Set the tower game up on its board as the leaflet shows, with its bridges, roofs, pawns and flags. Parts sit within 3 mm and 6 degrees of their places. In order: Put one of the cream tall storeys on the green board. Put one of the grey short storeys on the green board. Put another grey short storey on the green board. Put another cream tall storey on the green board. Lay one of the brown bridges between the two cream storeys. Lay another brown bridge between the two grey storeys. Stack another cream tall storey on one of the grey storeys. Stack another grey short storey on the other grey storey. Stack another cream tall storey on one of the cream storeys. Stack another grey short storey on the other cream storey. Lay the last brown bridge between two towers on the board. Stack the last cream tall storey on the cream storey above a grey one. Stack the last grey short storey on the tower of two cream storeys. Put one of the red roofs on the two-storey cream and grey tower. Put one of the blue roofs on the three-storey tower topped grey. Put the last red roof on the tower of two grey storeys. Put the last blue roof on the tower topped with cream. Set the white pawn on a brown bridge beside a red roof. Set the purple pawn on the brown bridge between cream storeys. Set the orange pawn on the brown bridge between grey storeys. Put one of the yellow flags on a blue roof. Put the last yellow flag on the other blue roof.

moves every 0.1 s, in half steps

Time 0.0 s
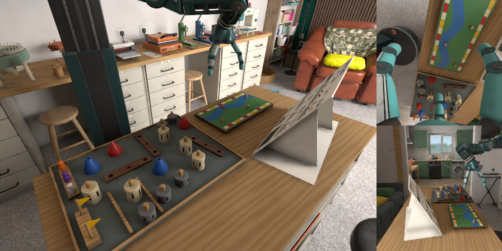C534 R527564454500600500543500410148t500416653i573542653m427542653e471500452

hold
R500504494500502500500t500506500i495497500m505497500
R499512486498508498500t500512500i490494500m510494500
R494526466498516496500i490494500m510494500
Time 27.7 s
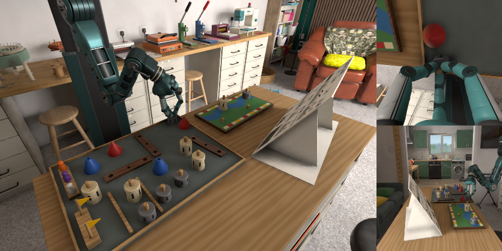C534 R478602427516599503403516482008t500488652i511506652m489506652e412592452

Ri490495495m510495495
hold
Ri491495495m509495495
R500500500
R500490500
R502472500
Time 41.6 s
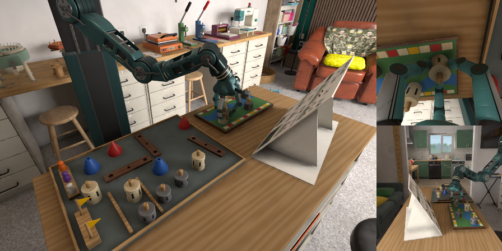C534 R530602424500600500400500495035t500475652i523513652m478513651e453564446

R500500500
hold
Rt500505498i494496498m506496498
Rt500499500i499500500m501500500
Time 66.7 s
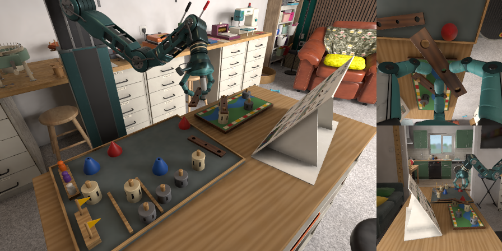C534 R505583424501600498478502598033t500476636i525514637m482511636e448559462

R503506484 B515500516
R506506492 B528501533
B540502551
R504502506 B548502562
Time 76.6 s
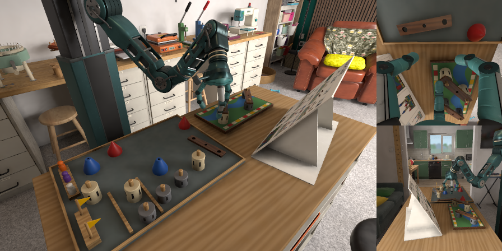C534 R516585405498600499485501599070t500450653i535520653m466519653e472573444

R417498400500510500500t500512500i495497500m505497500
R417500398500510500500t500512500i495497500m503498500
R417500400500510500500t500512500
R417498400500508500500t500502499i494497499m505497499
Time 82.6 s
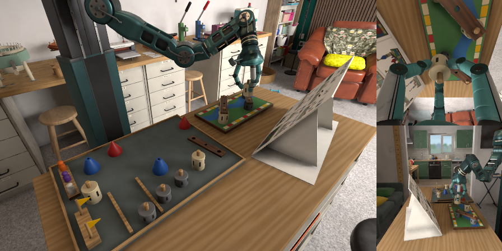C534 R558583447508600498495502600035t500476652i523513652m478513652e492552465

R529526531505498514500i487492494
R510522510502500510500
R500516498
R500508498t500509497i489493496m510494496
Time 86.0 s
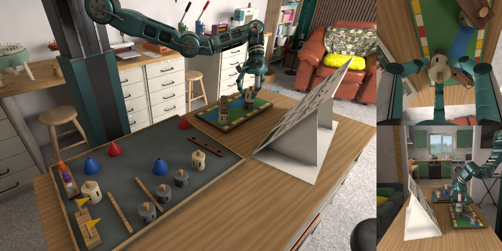C534 R562592451499600500494500600049t500467653i528516652m472516652e496545467

hold
R500494500
R500482500
R500466500500500498500
R498446500500500494500
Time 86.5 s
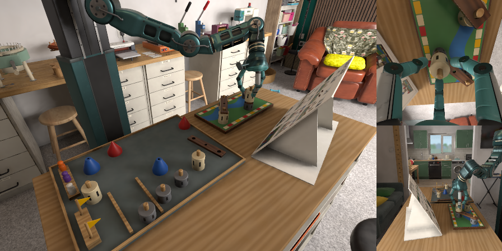C534 R562588451500600500494500600049t500467653i528516652m471517652e496545467

R492442490500500490500
R478456467499504486500
R459474442497506484500
R442486419495508484500
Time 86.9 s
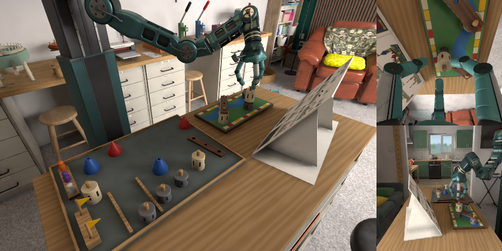C534 R557578445510599499496502600049t500467653i528516652m471517652e492552464

R429492401495512484500
R423498396495514488500
R423502396496512494500
R427502395496512498500
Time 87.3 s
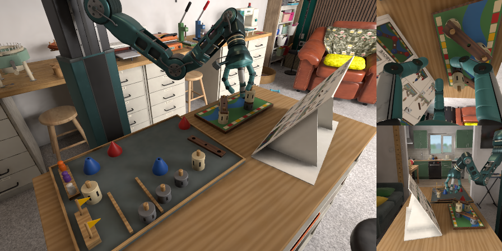C534 R542578423519598494505505600049t500467653i528516652m471517652e482565453

R429504395496514502500
R427506395496514504500
R427506397498512506500
R427506395500512506500
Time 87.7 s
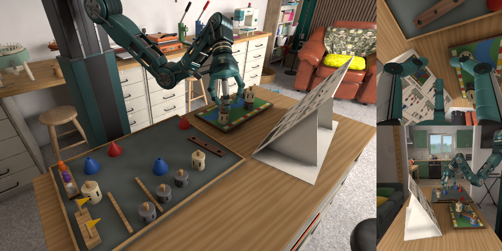C534 R528579403517598491514507599049t500467653i528516652m471517652e475569441

R427510393500512508500
R427512393502514510500
R429512393504514510500
R429512395504512510500
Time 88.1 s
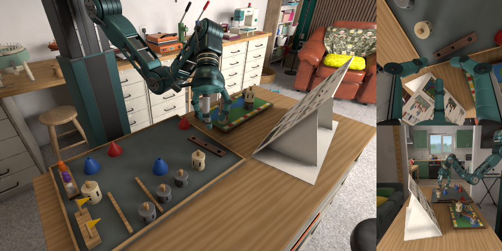C534 R510581377509599492524506597049t500467653i528516652m471517652e469568428

R427512397506512510500
R427512395506512508500
R427512393506512506500
R427514393504512506500
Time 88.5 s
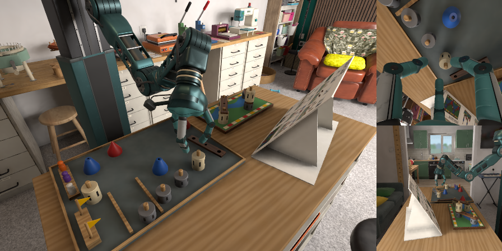C534 R494584355503600497532502595049t500467653i528516652m471517652e462563414

R427516393504512506500
R427518395502512504500
R429520401502512502500
R438522413500512500500
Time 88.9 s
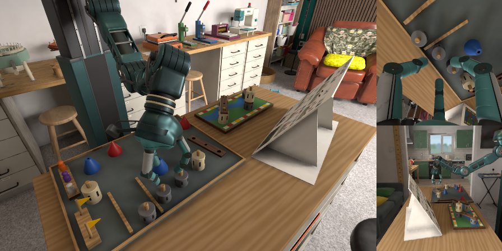C534 R478588332499600501540499592049t500467653i528516653m471517652e455554401

R451520430498510500500
R472516457
R489512478498502500500
R498508490
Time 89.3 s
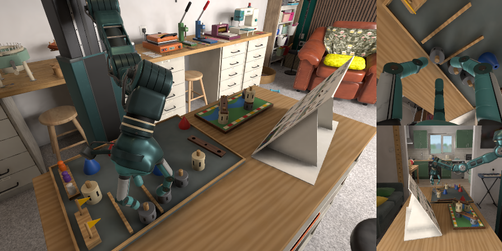C534 R471592322499600501544499590049t500467653i528516652m471517652e451547395

R500506494
hold
hold
hold
hold
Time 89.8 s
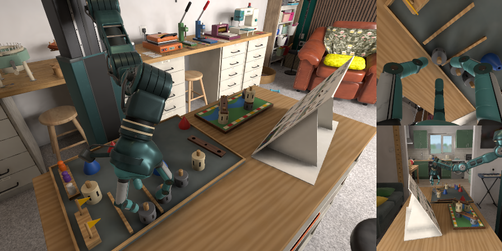C534 R471593321499600501545500590049t500467653i528516652m471517652e451546395

hold
R500510500
R500522500
R500540500500500498500
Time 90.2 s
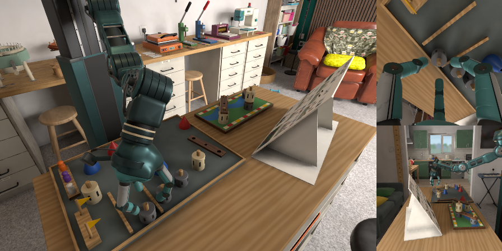C534 R471596321499600501544500590049t500467653i528516653m471517652e451547395

R502552498498500498500
R500552500
R500542500t500503500i498499500m502499500
R500530500t500506500i496497500m504498500
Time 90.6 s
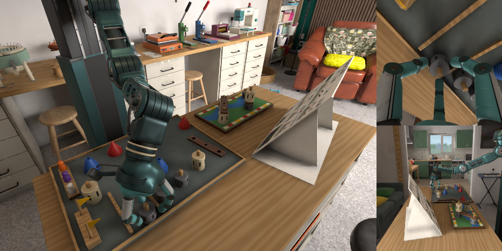C534 R471606321500600500545500590048t500468653i528516652m472516652e450549396

R500518500
R500508500t500505500i496497500m504498500
Rt500505500i496497500m504498500
Rt500506500i495497500
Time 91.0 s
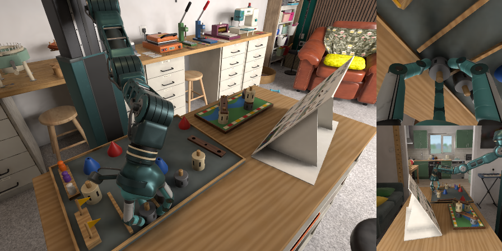C534 R471608321500600500545500590038t500474653i524514653m476514652e450549396

Rt500501499i499499499m500500501
Rt500505498i494496497m505497498
Rt500509496i489494495m511494496
R500498500t500512495i485492493m514492493
R500484500i486492494
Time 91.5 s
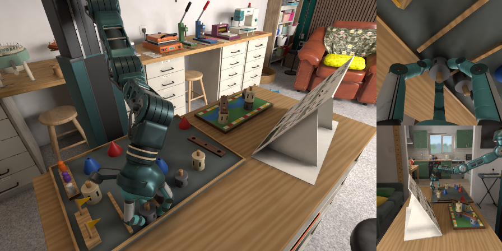C534 R471607321500600500545500590035t500475652i523513652m477513652e450549396

R500466504
R507440514500498500500t500509497i488493496m510494496
R517422529498496498500t500507497i491495496m508495497
R537418556496490498500t500508497i490494496m509495496
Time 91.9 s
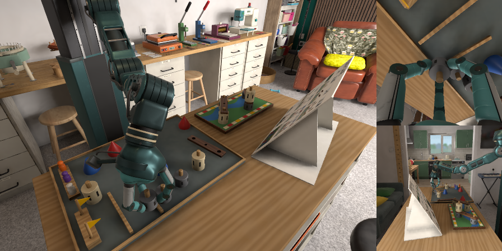C534 R473596324501600499543501590035t500475652i523513652m477513652e451552398

R550430584496486498500t500510496i488493494m511494495
R561444601496484498500t500511496i486492494m513493495
R565456611494482496500
R565466615492482496500
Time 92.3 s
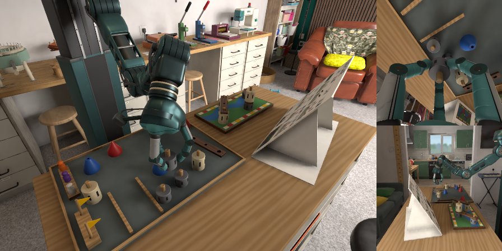C534 R485583344503600494533505594035t500475652i522513652m477513652e457562409

R566472617494480494500
R568476617494480492500
R570480619494480492500
R570486617496480492500
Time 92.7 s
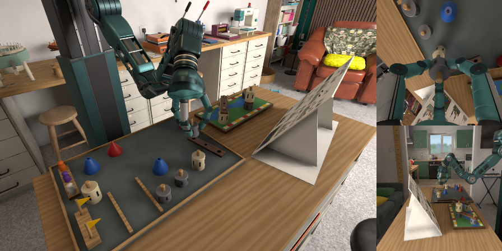C534 R499578368510599488519510598035t500475652i522513652m477513652e463570423

R572490617496480492500
R571490615496482492500
R572490617498480492500
R570492617500480492500
